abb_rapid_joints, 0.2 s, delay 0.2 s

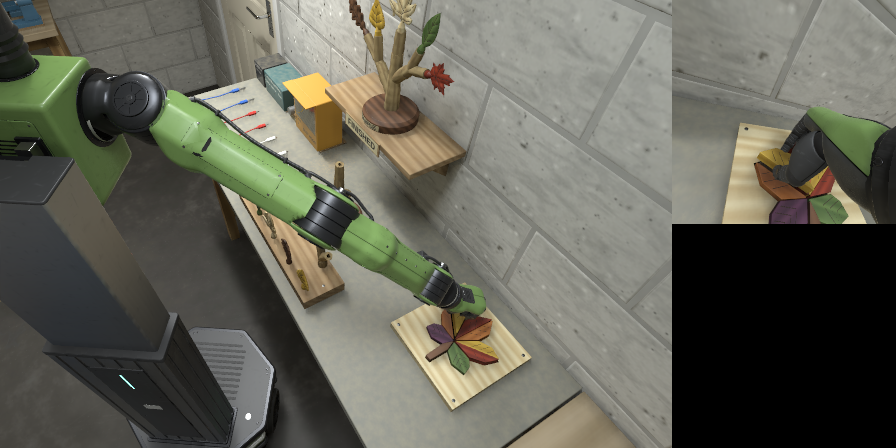R joints -54 62 41 7 135, 24 -779 62, 13 0 -99, 14 -99 2, 11, tips 15 30 124, 15 66 125, 6 45 62, -11 44 56. Torso joints 872. Base. Camera -502 -520 986, 64 4 -77, 7 -100 0
MoveAbsJ [-53.6,62.3,40.7,7.1,134.6], vmax, fine, tool0;
g_MoveTo 10.7;
Set_thumb [14.6,30.0,124.2];
Set_index [15.0,66.2,125.3];
Set_middle [6.2,45.2,62.2];
Set_ring [-10.5,43.7,55.7];
Set_torso [871.9];
Set_base [0.0,0.0,0.0];

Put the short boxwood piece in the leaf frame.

MoveAbsJ [-54.5,62.8,41.1,7.2,135.5], vmax, fine, tool0;
g_MoveTo 0.0;
Set_thumb [15.6,40.7,121.3];
Set_index [16.8,56.2,123.1];
Set_torso [861.9];
